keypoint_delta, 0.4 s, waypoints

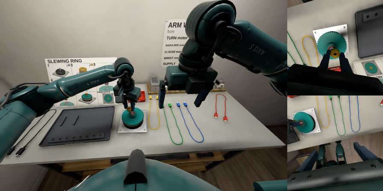R 116 229 220, 0 100 0, 100 0 6, 110. L -71 367 327, 0 100 0, -93 0 37, 28. Base. Camera 484, 0 66 75, 100 0 0

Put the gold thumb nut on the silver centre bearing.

R500500500 L512503497509500493489500502 B500500500
